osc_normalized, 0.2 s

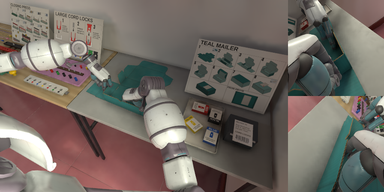R 600 -103 820, 17 -2 -99, 6 100 -1, 77, tips 21 -8 153, 21 124 154, 8 54 93. L 624 103 851, -1 0 -100, 5 100 -1, 0, tips 30 -54 100, 26 -59 153, 8 -55 93. Base. Camera 109 -414 1548, 59 30 -74, 42 -90 -3

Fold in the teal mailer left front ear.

[0.000, 0.000, 0.000, 0.000, 0.000, 0.000, -0.28, 0.000, 0.000, 0.000, 0.007, -0.001, 0.000, 0.000, 0.000, 0.000, 0.026, -0.091, -0.001, 0.000, 0.000, 0.000, 1.00, 0.000, 0.000, 0.000, -0.001, -0.009, 0.002, 0.000, 0.000, 0.000, 0.000, 0.000, 0.000]
